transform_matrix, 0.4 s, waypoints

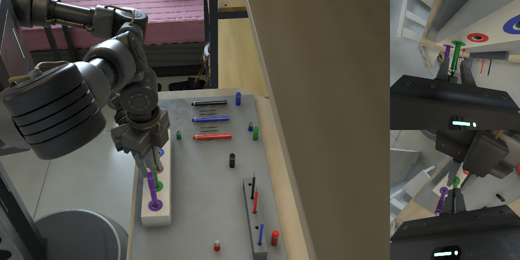R 407 -304 1040, 0 0 -100, 67 74 1, 5. L 405 -292 1001, 20 -85 -49, 97 23 0, 26. Base. Camera 382 -942 1742, 14 70 -70, 97 -24 -4
right matrix: -0.744 0.669 0.004 0.407 0.669 0.744 0.005 -0.304 0.001 0.006 -1.000 1.040; gripper: 0.005
left matrix: -0.114 0.973 0.202 0.405 0.479 0.231 -0.847 -0.292 -0.870 0.001 -0.492 1.001; gripper: 0.026
base: 0.000 0.000 0.000

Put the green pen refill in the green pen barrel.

right matrix: -0.686 0.728 0.005 0.407 0.728 0.686 -0.003 -0.303 -0.006 0.001 -1.000 1.054; gripper: 0.022
left matrix: -0.113 0.973 0.202 0.404 0.479 0.231 -0.847 -0.293 -0.871 0.001 -0.492 0.996
